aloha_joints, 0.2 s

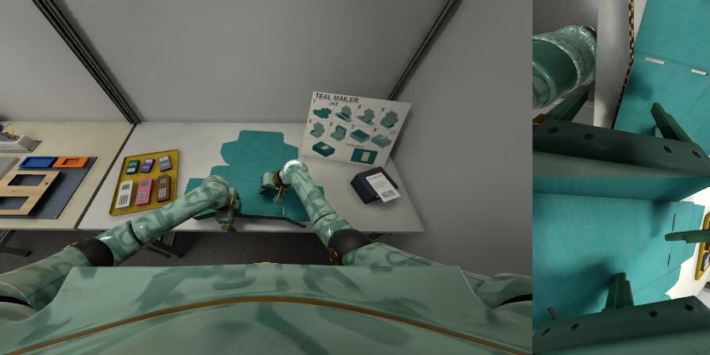R joints 23 -9 -15 56 52 -78 27, 453 17 876, 10 56 -83, -6 83 55, 0. L joints 22 28 -58 99 61 -94 -12, 344 116 899, 8 -13 -99, 99 -6 9, 110. Torso joints 522. Base. Head 0 57. Camera 89 0 1547, 54 0 -84, 0 -100 0
[0.390, 0.486, -1.004, 1.728, 1.070, -1.644, -0.202, 1.00, 0.407, -0.163, -0.255, 0.970, 0.914, -1.357, 0.478, 0.00, 0.522, 0.000, 0.000, 0.000, -0.002, 1.000]

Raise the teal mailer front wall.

[0.394, 0.485, -1.004, 1.725, 1.075, -1.647, -0.205, 1.00, 0.410, -0.163, -0.260, 0.939, 0.902, -1.337, 0.464, 0.00, 0.522, 0.000, 0.000, 0.000, -0.002, 1.000]
